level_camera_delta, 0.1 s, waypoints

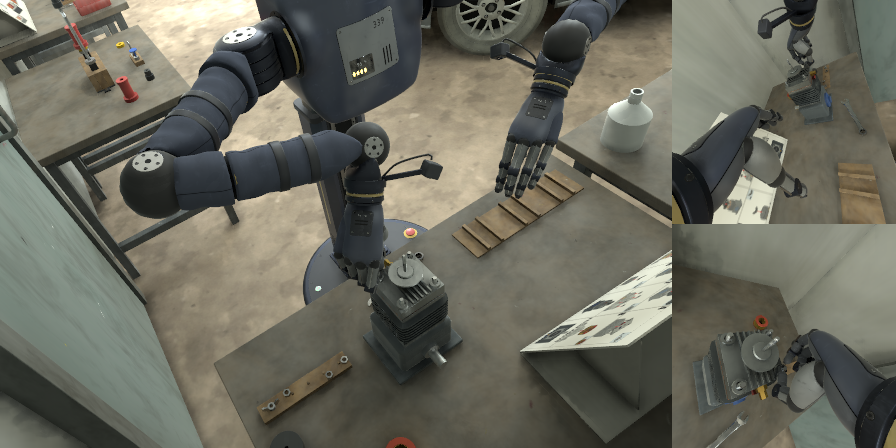R -43 689 494, 0 100 0, -23 0 -97, 6, tips 19 33 105, 18 63 108, 7 45 71, -10 41 63, -22 41 57. L 215 647 667, -14 98 -13, 49 18 85, 96, tips 15 14 122, 21 -109 123, 4 -109 124, -13 -109 121, -28 -107 100. Base. Camera 894, -12 74 66, 99 16 0

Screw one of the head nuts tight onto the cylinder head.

R500499500500500499496t488502500i511496500m500500499r500500500l500500500 L500500500500500500500t500500500i500500500r500500500l500499500 B500500500
